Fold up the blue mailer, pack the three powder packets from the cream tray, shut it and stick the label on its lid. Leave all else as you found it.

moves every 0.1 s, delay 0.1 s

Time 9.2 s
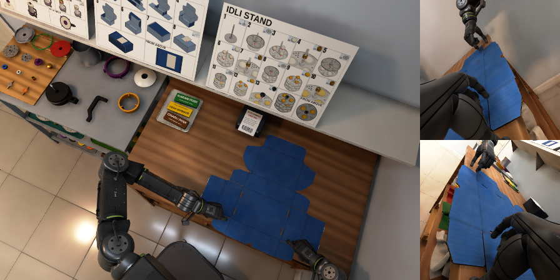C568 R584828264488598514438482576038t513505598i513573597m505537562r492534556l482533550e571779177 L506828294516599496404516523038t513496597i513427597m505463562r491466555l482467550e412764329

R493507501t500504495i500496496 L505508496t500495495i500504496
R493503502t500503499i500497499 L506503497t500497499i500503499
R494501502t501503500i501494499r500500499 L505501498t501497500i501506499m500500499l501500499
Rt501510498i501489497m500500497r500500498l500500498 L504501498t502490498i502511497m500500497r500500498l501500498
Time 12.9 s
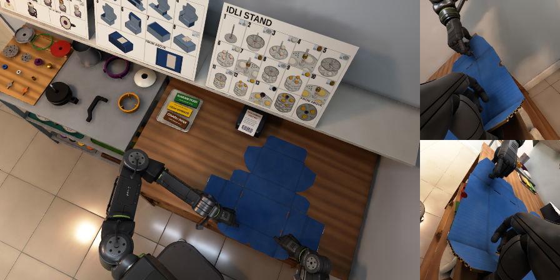C568 R572824266499600501429499571023t513513591i514560591m505537562r492533556l482533550e573777179 L516823289501600501405500533023t513488591i514440592m505463562r491466556l482467550e431760333

Rt502524492i503482490r500500497l501500498 Lt502476492i503518490m500500497r500500497
Rt503523492i503483490m500500497l501500498 L499500500t503477492i504518490l501500498
Rt500492503i498508505m500500502r500500502l500500501 Lt500508503i499492505m500500502r500500502l500500501
Rt501492503i497513507r500500502 Lt500509504i497487507m500500502r500500502
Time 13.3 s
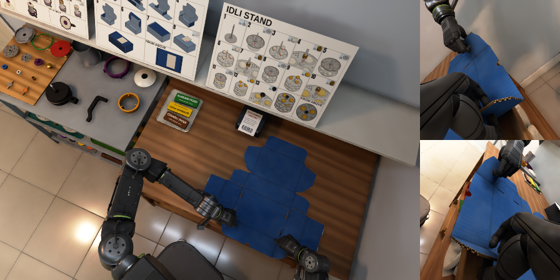C568 R572824265500600500429500570000t513527588i518543582m505537559r492534553l483533548e573776179 L516823289499600501406499533000t514472587i517458582m505463559r491465553l482467548e432760333

Rt501491503i496515508r500500502 Lt500510503i497485507
Rr500500501l500500501 Lt500505501i499494502m500500501r500500501
hold
hold
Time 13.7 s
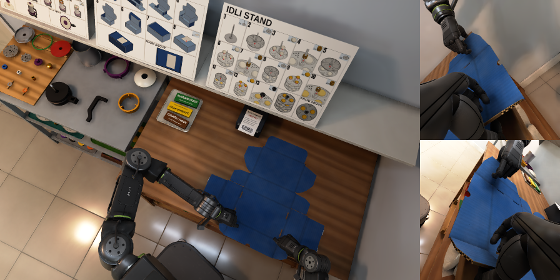C568 R572824265500600500429500570018t514517591i514558592m505537562r492534556l482533550e573776179 L516823289499600501406499533018t514483591i514442591m505463562r492466555l482467550e432760333

Rt500501500 Lt500499500
hold
R497499498500501500500t500502499 L499500499500501500500t500498500
R494498495500503500500t500502499 L497501498499502500500t500497499
R492498493t500503499 L497502498499503500500
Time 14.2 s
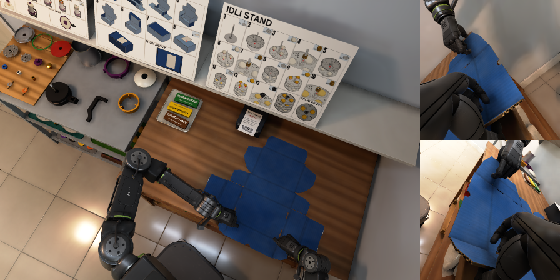C568 R572824265500600500430500571017t514518591i514559592m505537562r492534556l482533550e573776178 L516823289499600501406499534017t514482591i514442591m505463562r492466556l482467550e432760333

R494498494500503500500 Lt500497499
R496499496 Lt500497499
Rt501502499
hold
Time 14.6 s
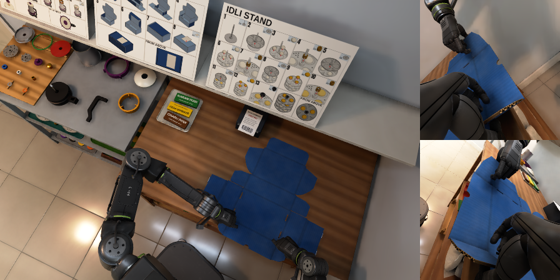C568 R570823264500600500431500573016t514519591i514559592m505537562r492534556l482533550e573776176 L516824289499600500407499536015t514480590i514442591m505463562r492466556l482467550e432760333

Lt500498500
hold
Ri500498500 Lt499499500i500502500
Rt500500501i501495500 Lt500501500i501505500
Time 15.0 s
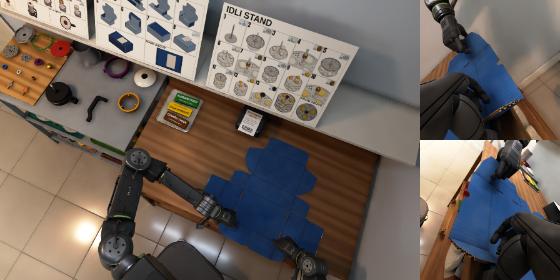C568 R570823264500600500431500573015t514520590i514558592m505537562r492534556l482533550e573776176 L516824289499600500407499536014t514480590i514442591m505463562r492466556l482467550e432760333

hold
Rt500499500i501495500 Li500505500
Ri501495500 Li500505500
Ri500495500 Li500505500
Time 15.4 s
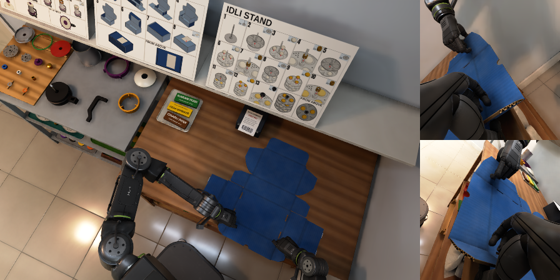C568 R570823264500600500431500573013t514519591i515552592m505537562r492534556l482533550e573776176 L516824288499600500407499536013t514481590i515448592m505463562r492466556l482467550e432760333

Ri500495500 Li501505500
Ri500495500 Li501505500
Ri501495500 Li501505500
Ri501495499 Li501505500
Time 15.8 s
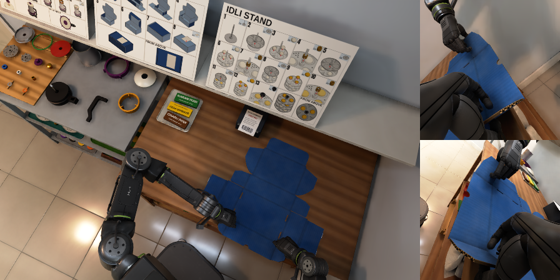C568 R570823264500600500431500573010t514519590i516547592m505537562r492534556l482533550e573776176 L516824288499600500407499536010t514481590i516454592m505463562r492466556l482467550e432760333

Rt500502500i500499499r500500499 Lt500498500i500501499
Rt500506499i500497497m500500499r500500498l500500499 Lt500494498i500503497m500500499r500500499l501500499
Rt500510497i501494495m500500497r500500497l501500498 Lt501490497i501506495m500500497r500500497l501500498
Rt501512495i502491494 Lt501488496i502509494
